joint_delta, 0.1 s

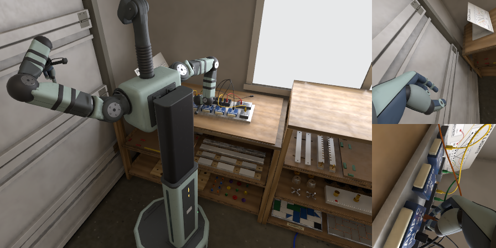R joints 139 93 -55 108 -76 61 -140, 163 -605 80, -21 -73 -65, 93 -35 9, 0, tips 11 32 103, 13 50 105, 6 37 52, -8 36 47. L joints 163 56 56 114 69 -25 -49, 435 246 501, 0 0 -100, -93 36 0, 11, tips 13 -23 105, 13 -56 105, 5 -36 62, -8 -34 55. Torso joints 843. Base. Camera -723 649 996, 53 -62 -58, -77 -64 -3

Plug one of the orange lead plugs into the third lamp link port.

R501506501492520499513500t505526486i506471485m500500500r500500500 L500498501500500499502499t500501499i500500500m500500500r500500499 B500500500
